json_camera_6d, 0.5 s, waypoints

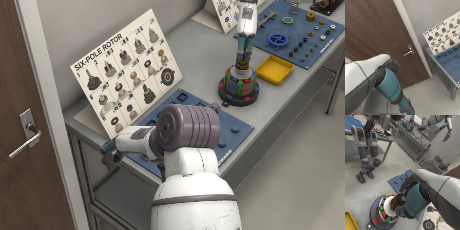R 258 -230 1689, -2 69 72, -24 69 -68, 48, tips 22 24 154, 34 92 155, 9 92 155. L -63 123 1005, 0 70 72, 86 37 -36, 119, tips 21 14 152, 30 -130 154, 6 -130 154. Camera 1242, 0 -70 -72
{"right": {"position": [0.258, -0.230, 1.689], "rotation": [0.970, 0.188, -0.156, -0.244, 0.694, -0.677], "gripper": 0.048, "thumb": [0.022, 0.024, 0.154], "index": [0.034, 0.092, 0.155], "middle": [0.009, 0.092, 0.155]}, "left": {"position": [-0.063, 0.123, 1.005], "rotation": [0.513, -0.613, 0.601, 0.859, 0.369, -0.356], "gripper": 0.119, "thumb": [0.021, 0.014, 0.152], "index": [0.030, -0.130, 0.154], "middle": [0.006, -0.130, 0.154]}}

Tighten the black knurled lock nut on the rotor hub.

{"right": {"position": [0.255, -0.230, 1.687], "rotation": [0.813, -0.412, 0.411, 0.582, 0.582, -0.568], "gripper": 0.028, "thumb": [0.021, 0.034, 0.154], "index": [0.034, 0.081, 0.155], "middle": [0.009, 0.081, 0.155]}, "left": {"position": [-0.063, 0.123, 1.004], "rotation": [0.513, -0.613, 0.600, 0.858, 0.370, -0.356], "gripper": 0.119, "thumb": [0.021, 0.013, 0.152], "index": [0.030, -0.130, 0.154], "middle": [0.006, -0.130, 0.154]}}
